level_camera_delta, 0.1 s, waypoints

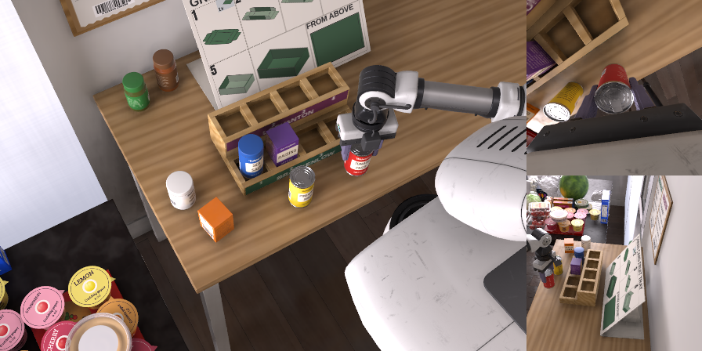R 205 1141 679, 0 100 0, 98 0 17, 52. Base. Camera 2067, 0 88 48, 100 0 0

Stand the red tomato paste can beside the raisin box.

R488480506500502501495 B500500500
